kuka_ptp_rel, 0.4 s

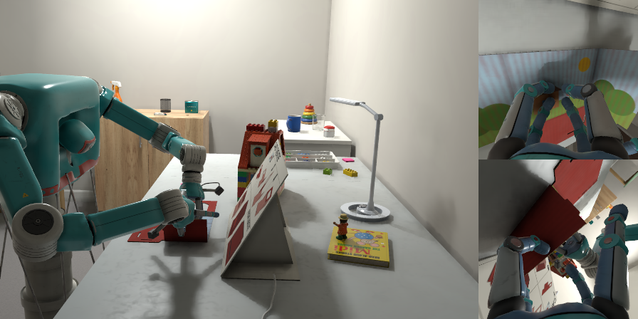R joints 32 40 -35 93 -73 59 113, 451 -99 88, 0 91 -42, 0 42 91, 37, tips 0 -25 111, 90 0 114, 0 25 111, -90 0 114. L joints 57 24 -60 86 -112 70 20, 450 -7 20, 0 -42 -91, 71 -64 30, 20, tips 0 17 123, 17 0 123, 0 -17 123, -17 0 123. Torso joints 392. Base. Camera 644 -1297 538, -4 97 -23, 100 4 2

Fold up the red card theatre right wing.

R: PTP_REL {A1 0.23, A2 0.52, A3 -0.32, A4 0.07, A5 -0.46, A6 0.16, A7 0.41}
R: GRIP(36.5)
L: GRIP(28.5)
